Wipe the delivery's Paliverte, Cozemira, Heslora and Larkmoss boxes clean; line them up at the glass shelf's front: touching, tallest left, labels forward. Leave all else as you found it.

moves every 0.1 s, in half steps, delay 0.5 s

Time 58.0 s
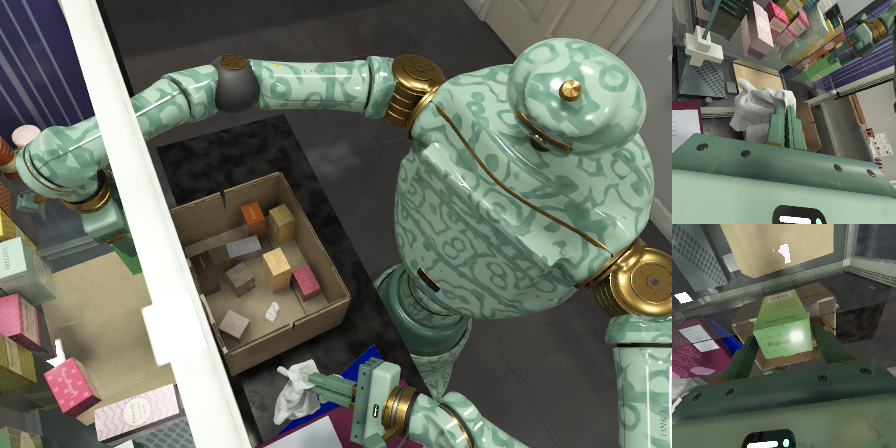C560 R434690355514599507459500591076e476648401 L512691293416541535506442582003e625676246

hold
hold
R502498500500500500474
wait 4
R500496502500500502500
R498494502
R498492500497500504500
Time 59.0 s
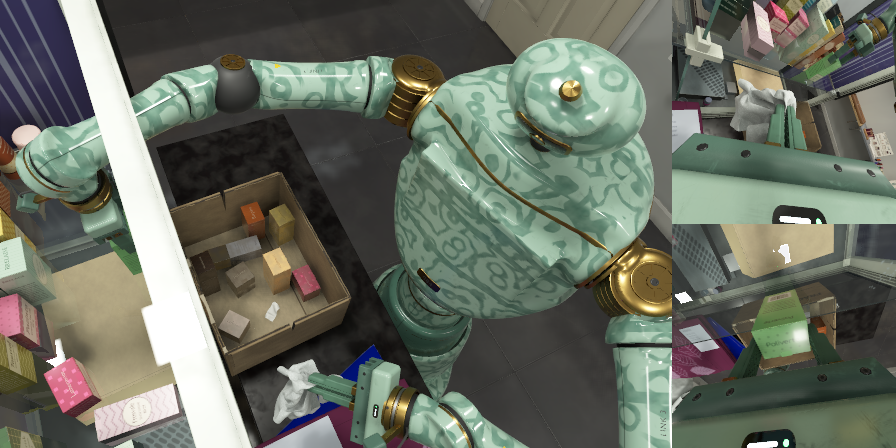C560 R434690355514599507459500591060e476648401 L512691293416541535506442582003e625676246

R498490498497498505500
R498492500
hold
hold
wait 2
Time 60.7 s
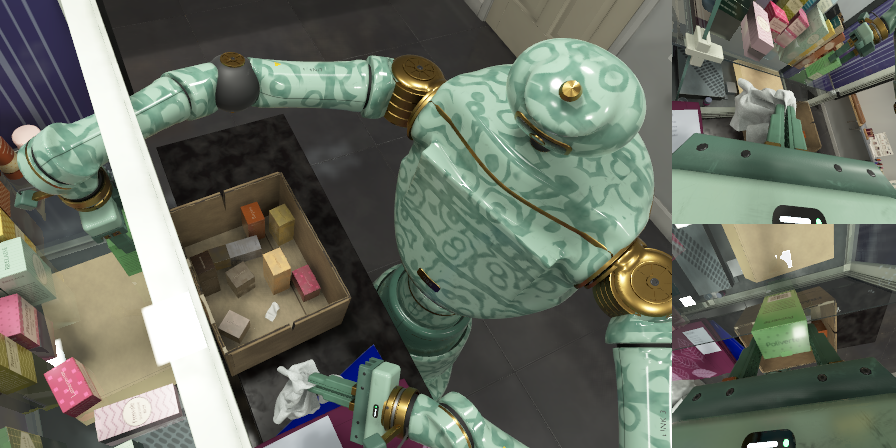C560 R433690354511599504460500591060e476648403 L512691293416541535506442582003e625676246

hold
hold
R502498500500500500516
hold
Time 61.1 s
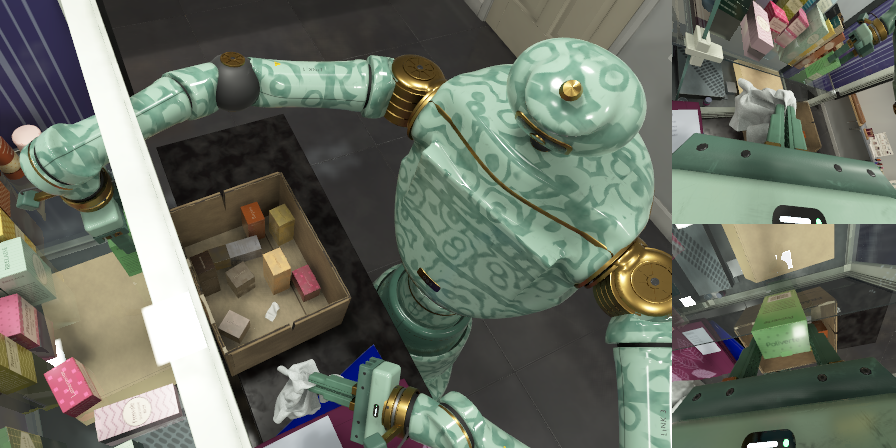C560 R433690354511599504460501591060e476648403 L512691293416541535506442582003e625676246

R500498502
R500498502
hold
hold
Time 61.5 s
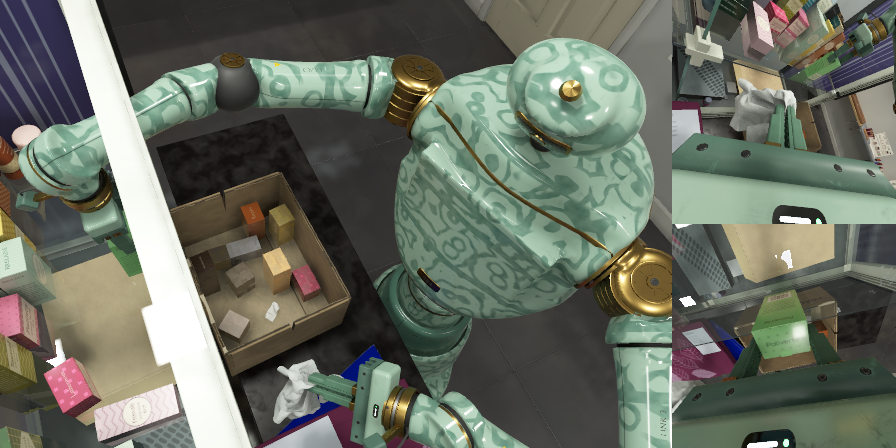C560 R433690354511599504459501591060e476648403 L512691293416541535506442582003e625676246

hold
hold
R505496503
R513492507
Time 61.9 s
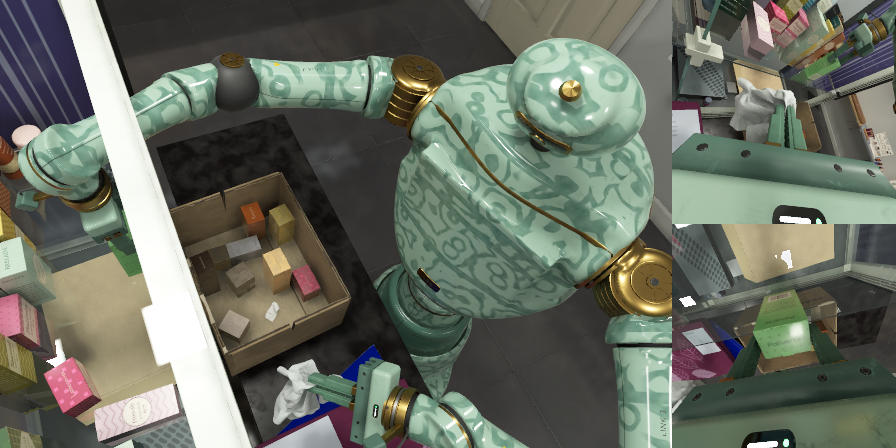C560 R433690354511599504460501591076e476648403 L512691293416541535506442582003e625676246

R532488515
R550486524
R572492539502508500500
R586504548504520499500
R585524556506546499500
R572540559508568502500
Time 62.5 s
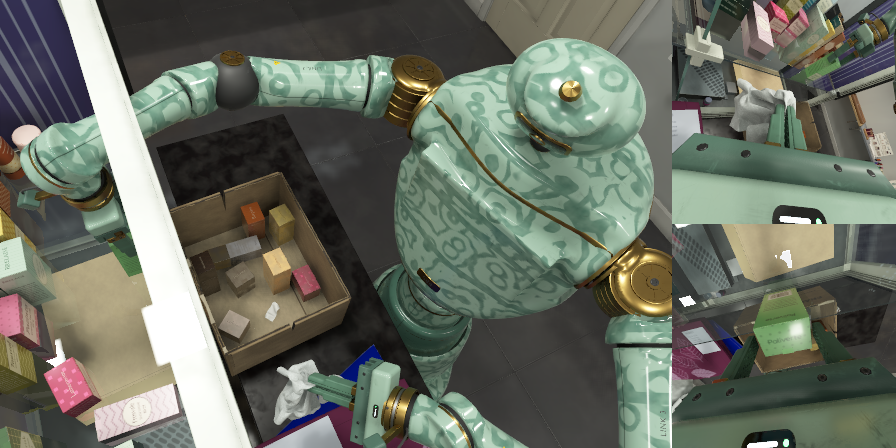C560 R434689355511599504460500591076e475648405 L512691293416541535506442581003e625676246

R563550562512586502500
R559554563514596503500
R557556562513600505500
R559558563513600505500
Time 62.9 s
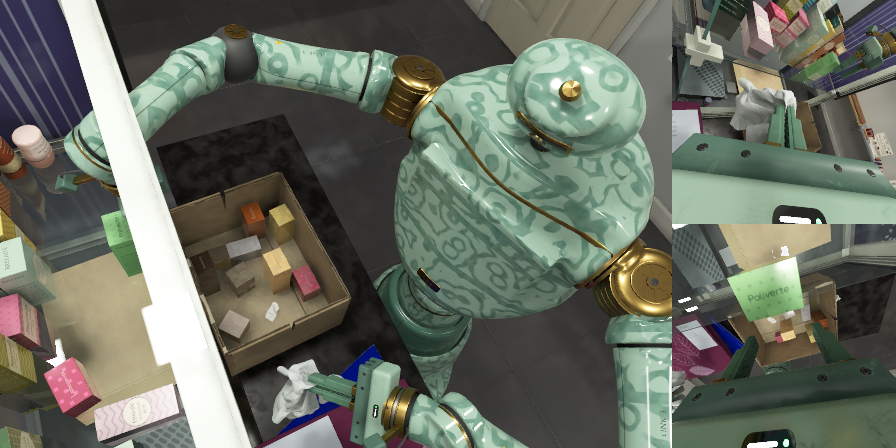C560 R447688362510599505465499594076e475647421 L512691293416541535506442581003e625676246

R558556565515600505500
R556556564515600505493
R557556562515600507500
R557556560515598507500
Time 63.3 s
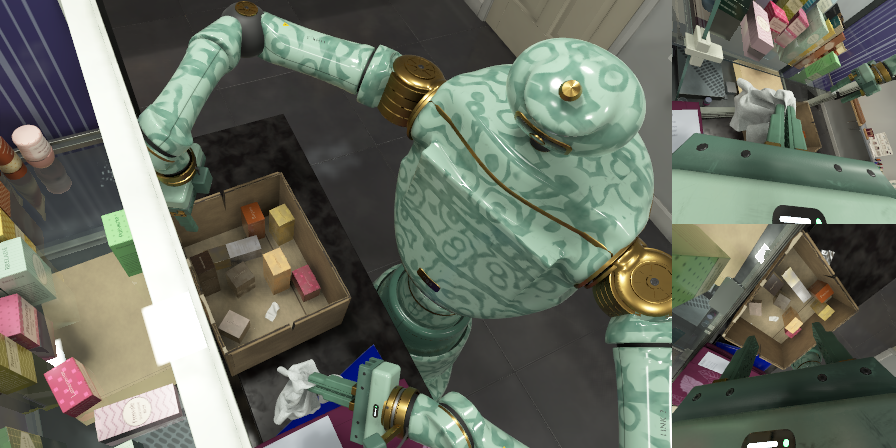C560 R461698374511599506522492597076e479649438 L512691293416541535506442581003e625676246

R557556560515598507500
R555558562515598507500
R553560560515598507500
R552562557515598507500
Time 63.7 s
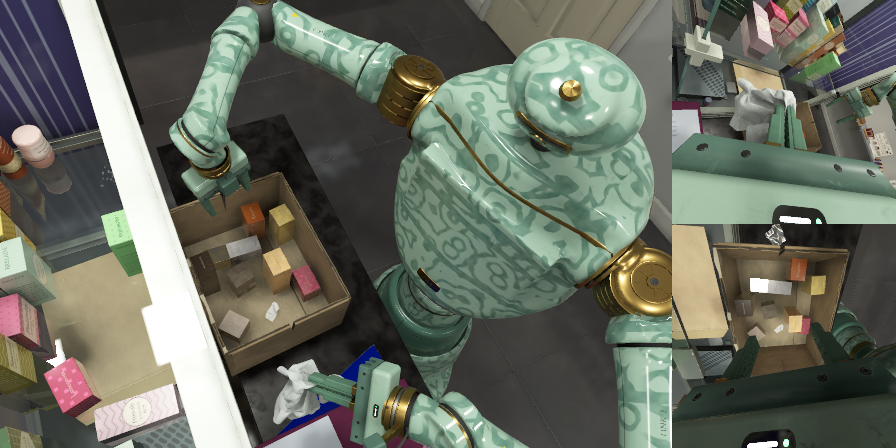C560 R473710386512599507581486557069e485652452 L512691293416541535506442581003e625676246

R547564550517594507500
R542564545515588507500
R530552533511568506500
R520532522507544506500
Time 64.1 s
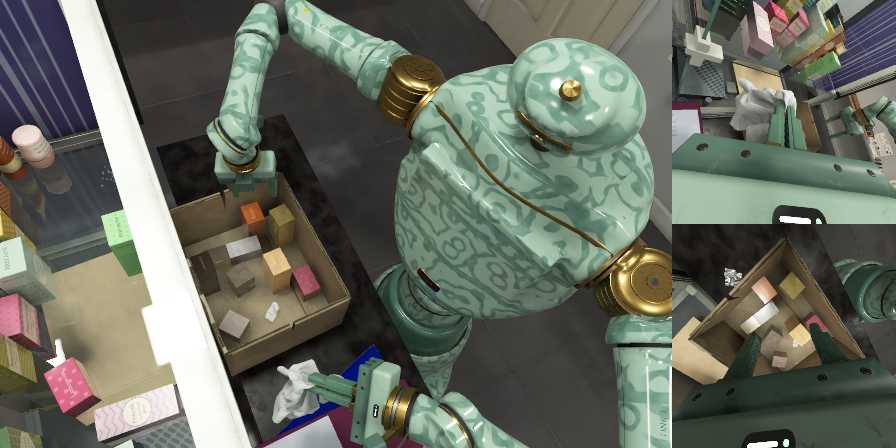C560 R485722399513599508599488489069e493656463 L512691293416541535506442581003e625676246

R510514510504520503500
hold
R500500500500500500500
hold
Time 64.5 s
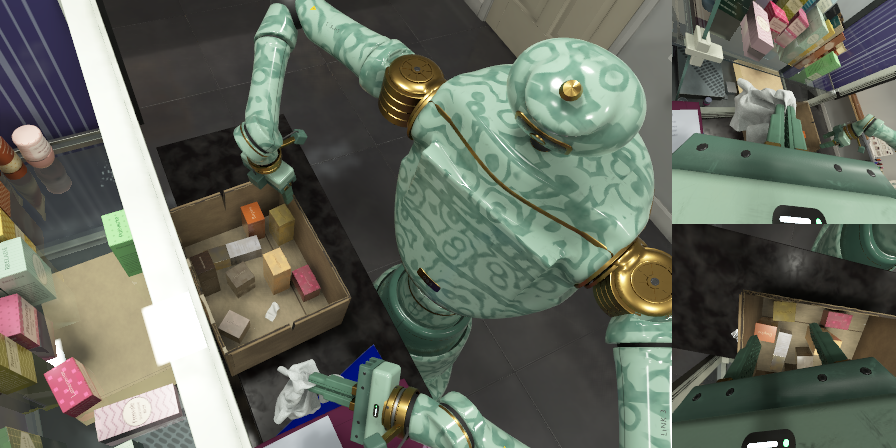C560 R495736409515598510569497428069e500659471 L512691293416541535506442582003e625676246

R500500500
R503508496
R507522493500502500500
R507554493
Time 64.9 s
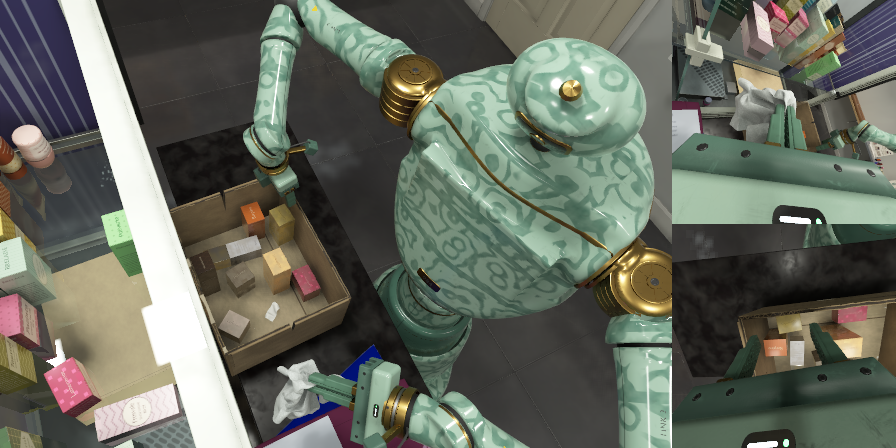C560 R498740412515598510553500415069e501659472 L512691293416541535506442582003e625676246

R505586497
R502604498
R502604500498500502500
R502584500
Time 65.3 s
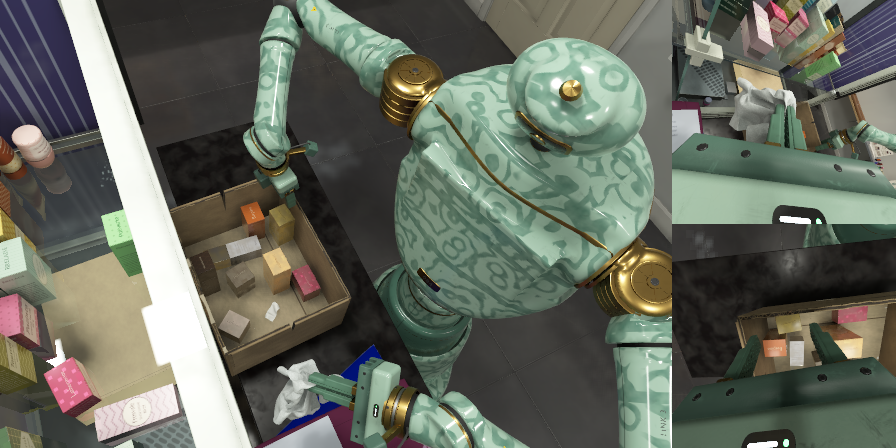C560 R498742411515598510553501415069e501659471 L512691293416541535506442582003e625676246

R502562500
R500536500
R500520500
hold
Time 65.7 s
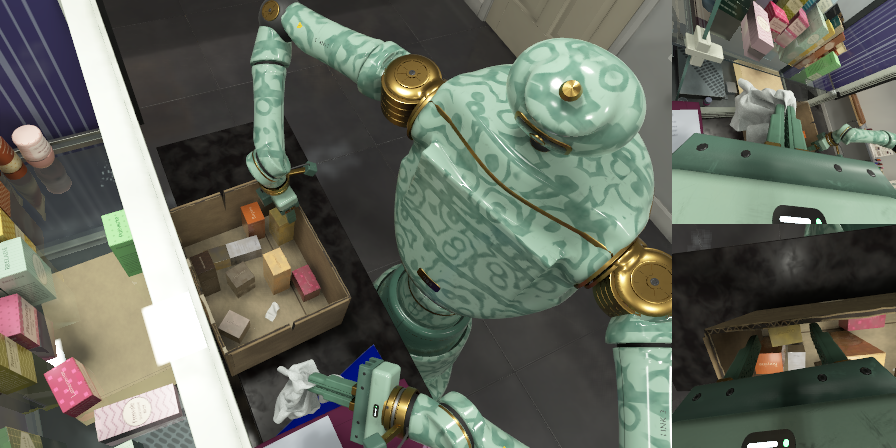C560 R498760410515598510553501415069e494662464 L512691293416541535506442582003e625676246

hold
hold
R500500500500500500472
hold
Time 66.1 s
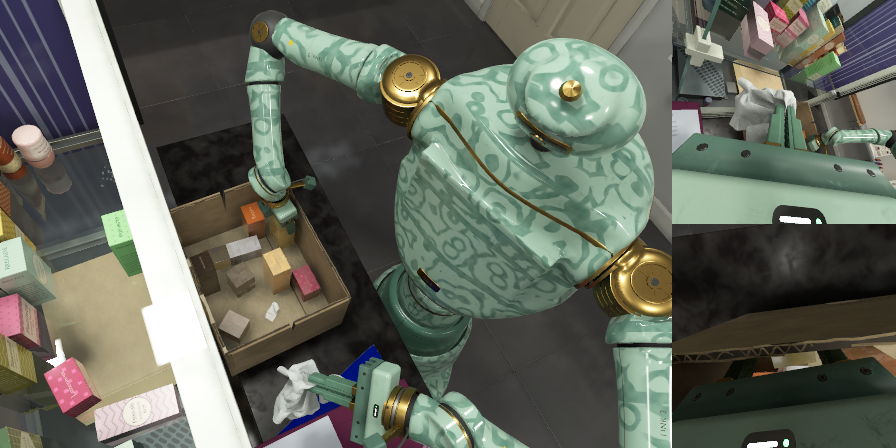C560 R498771410515598509552500415069e489667457 L512691293416541535506442582003e625676246

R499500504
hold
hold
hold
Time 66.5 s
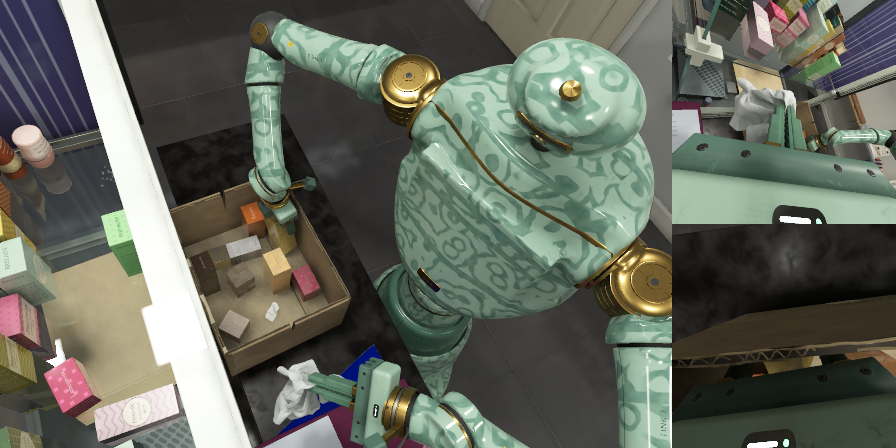C560 R498772410515599509552500415070e489668457 L512691293416541535506442582003e625676246

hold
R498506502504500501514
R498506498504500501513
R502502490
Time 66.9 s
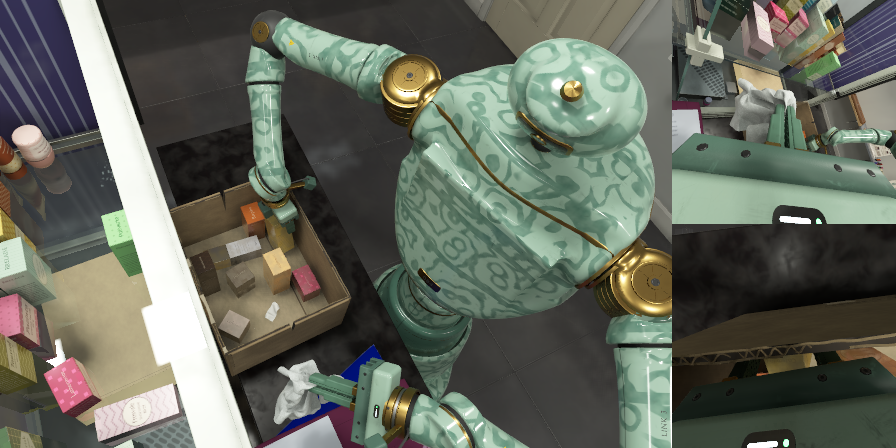C560 R499771410515598508553499415060e489668457 L512691293416541535506442582003e625676246

R503498484500498502500
R504498480
R504500480
R504500480
R504500480500498500500
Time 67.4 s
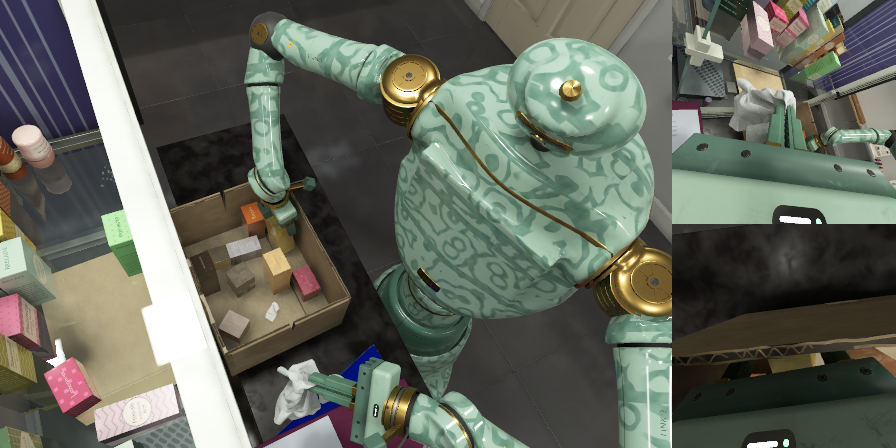C560 R499772410516598509553499415073e489668456 L512691293416541535506442582003e625676246

R504498480
R504498480500498500500
R503498484
R502500490
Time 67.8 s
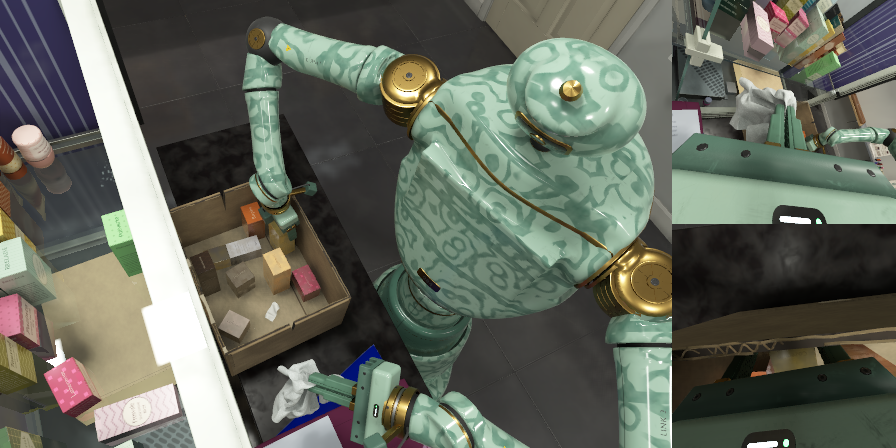C560 R499772406515599509553500415073e487669454 L512691293416541535506442582003e625676246

hold
hold
hold
hold
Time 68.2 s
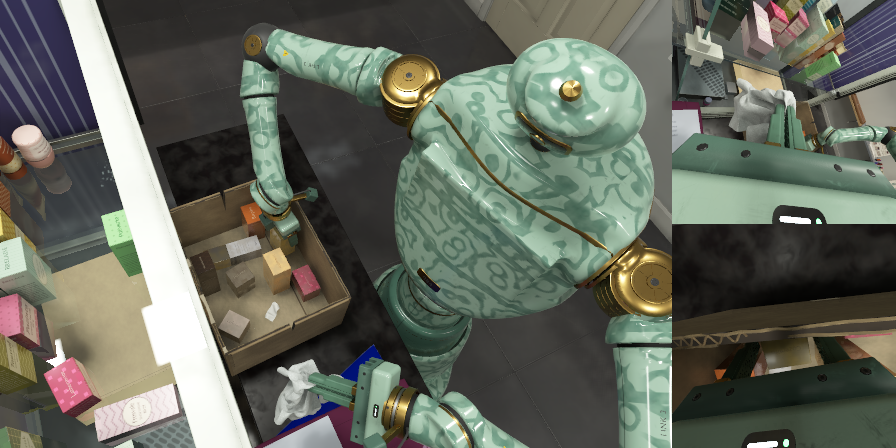C560 R500772402515598509554500416073e486670451 L512691293416541535506442582003e625676246

R499500504500502500496
R498500508500504500468
hold
hold
R500498500
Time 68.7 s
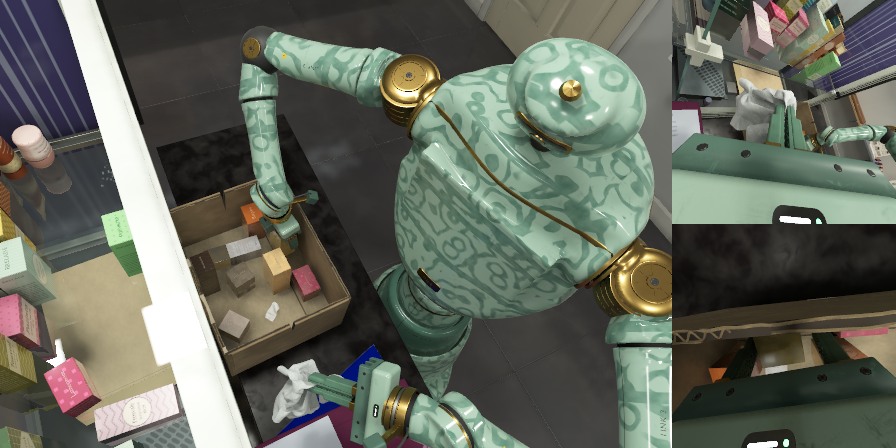C560 R500772401515598509555500416073e485671449 L512691293416541535506442582003e625676246

hold
hold
hold
hold
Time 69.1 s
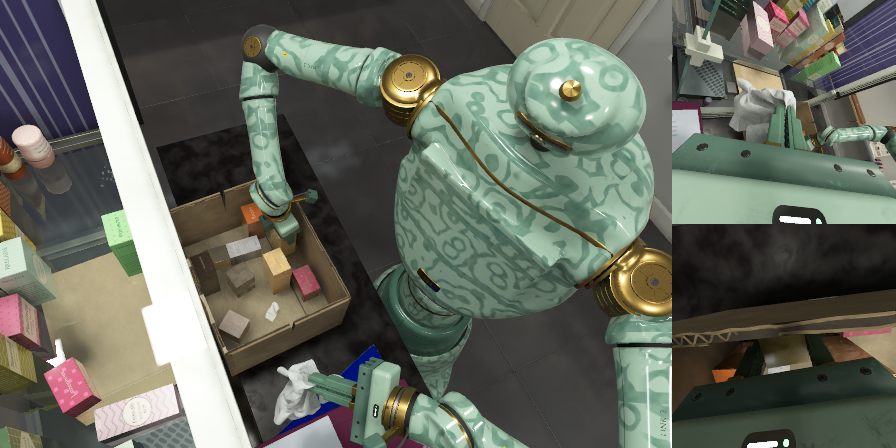C560 R500772402515598509553500415051e486671450 L512691293416541535506442582003e625676246

R500490500
R500476500
R500448500502500500500
R500418500
R498392498
R497378495
R491380484
R484390466
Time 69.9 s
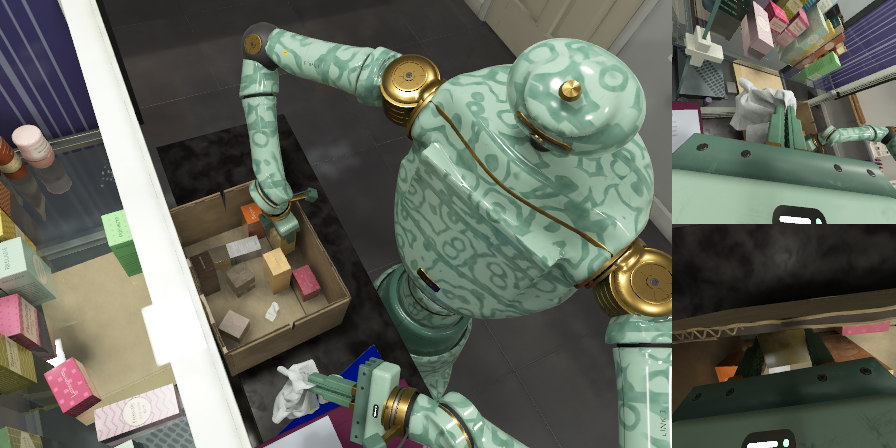C560 R500770402515598509553500415051e486670452 L512691293416541535506442582003e625676246

R471406441e474476468
R464418425498494500500e462474445
R469432422492476500500
R480446427484456501500
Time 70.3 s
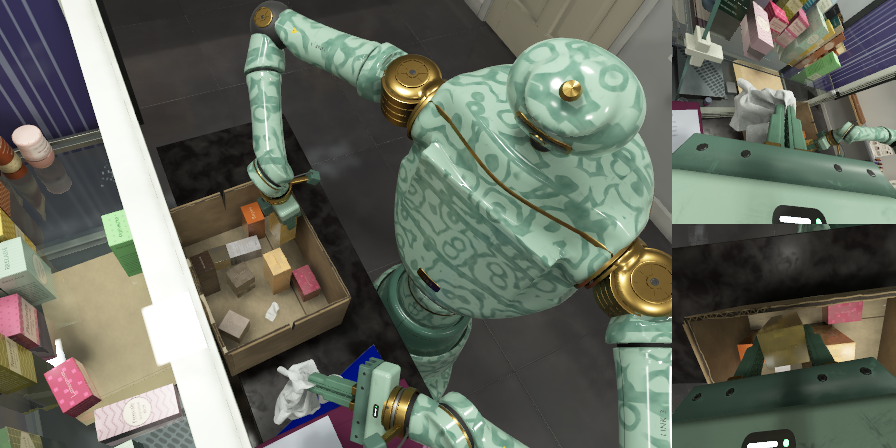C560 R499749401514599509553500415051e490662460 L512691293416541535506442581003e625676246

R493460433475432501500
R504472442469416502500
R507476444467406503500
R507476444466406507500
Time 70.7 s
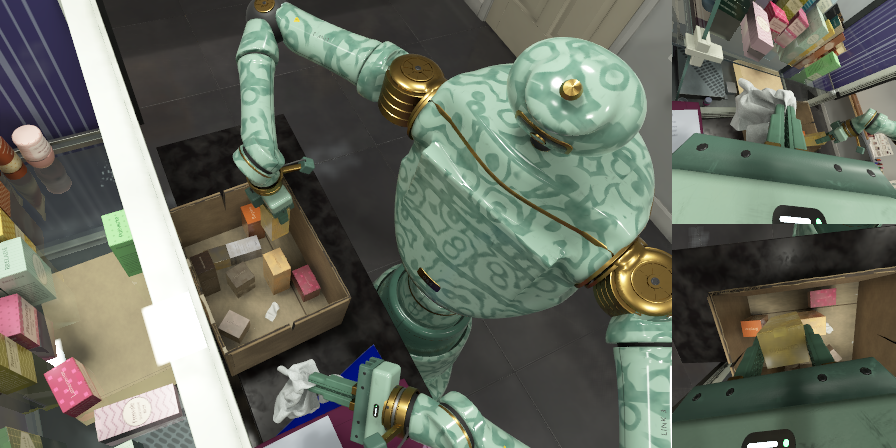C560 R494729391514599509555500416051e487657455 L512691293416541535506442582003e625676246

R509474445467404512500
R509474445468404516500
R509474445469406520500
R509474445469408522500e495496487
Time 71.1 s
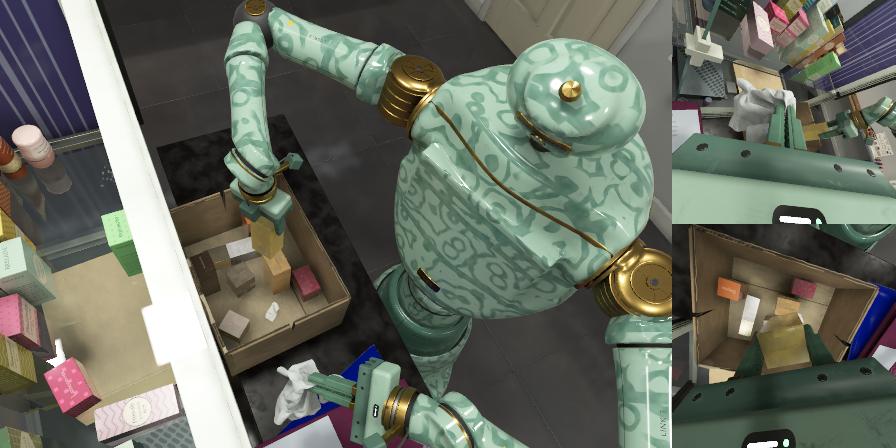C560 R492720377511599499586490449051e483655448 L512691293416541535506442582003e624676246

R509474445470406529500
R507474444469408533500
R509474445470410537500
R509474447472410539500
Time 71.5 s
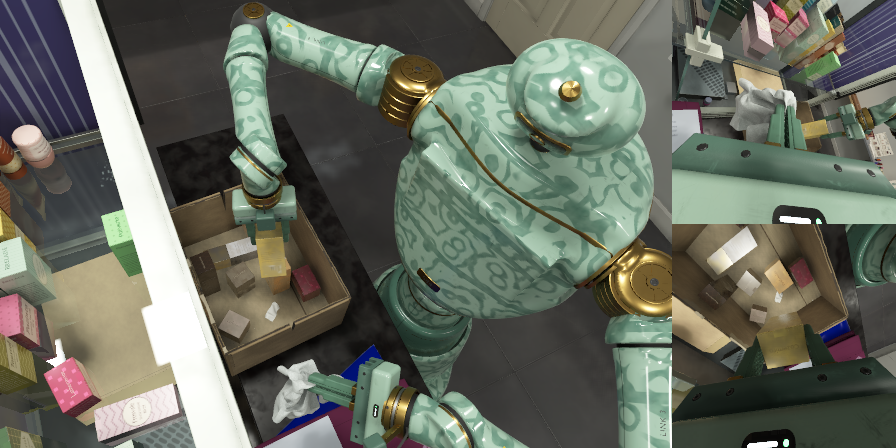C560 R493715366508598483598495518051e482656446 L512691293416541535506442582003e625676246

R509474447473412543500
R507472444474414548500
R509472445476416550500
R509472447475418554500
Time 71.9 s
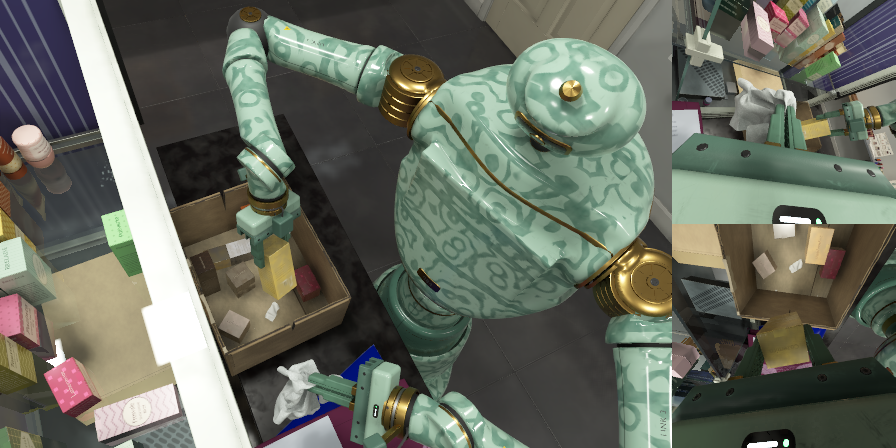C560 R494710354505594467564522573051e480656443 L512691293416541535506442582003e625676246

R509472447476420556500
R509472447476422560500e495504476
R507472446477426565500
R507472446478428567500 L500498502
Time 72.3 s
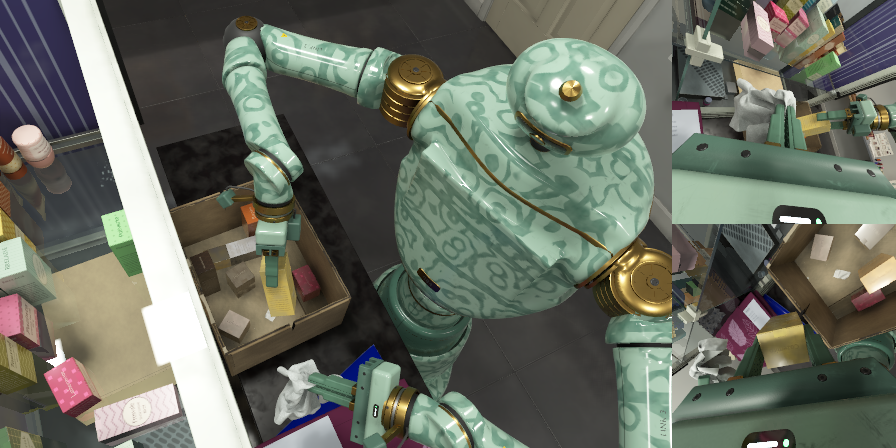C560 R496704342502588452499548588051e479659439 L512691293416541535506442582003e625676246

R509472447480430569500 L491490504504500503500
R508472449481434574500 L480480508505500505500
R508472451481438574500 L464468515511502508500
R508472453482442570500 L454458517512502511500
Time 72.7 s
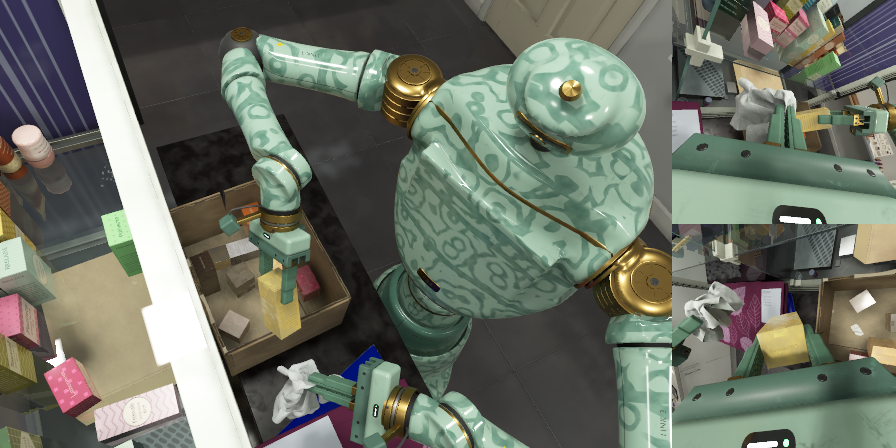C560 R497698331499579439433545559051e477660433 L512691293416541535506442582003e625676246

R505478464485456554500 L460462516512500511500
R505486476491472537500 L471472513509500508500
R504494491496486518500 L486486507
L498492502502500502500
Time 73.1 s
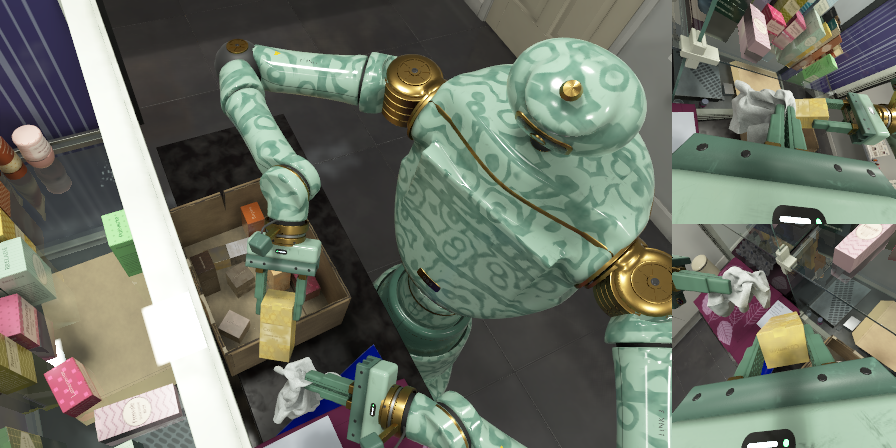C560 R499693320495568427401505512051e476662427 L510689294415539536507441580003e623676247

hold
R500498500498500500500
hold
hold
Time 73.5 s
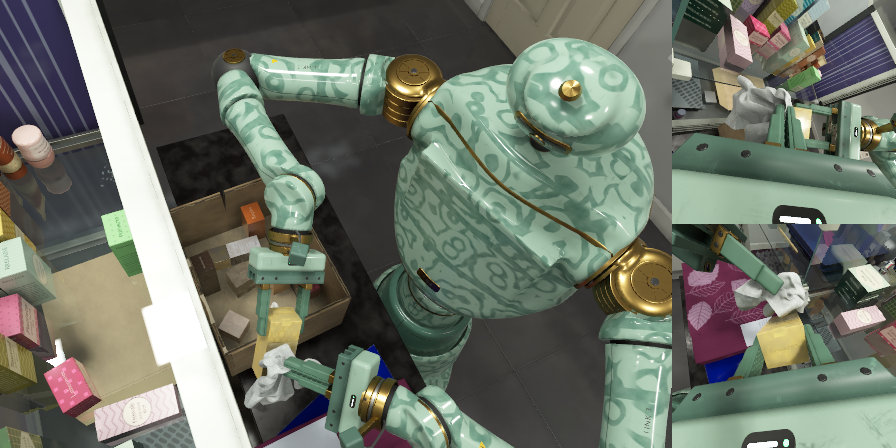C560 R500688312494558419408466482051e475663422 L501682297413530540512435575003e615677248

hold
hold
hold
hold
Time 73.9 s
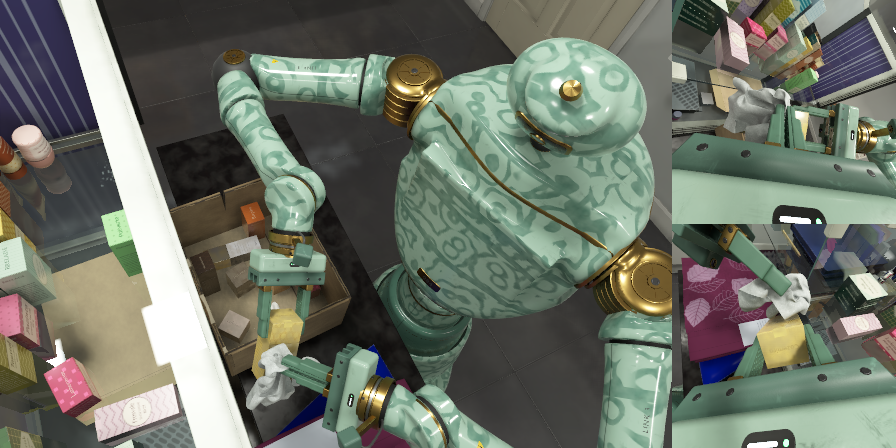C560 R500688311494558419409463480051e475663422 L501681298413529540512435575003e615677248

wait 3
L487514512
L478530520
L475530522
L482520517498500500500
L494510509
hold
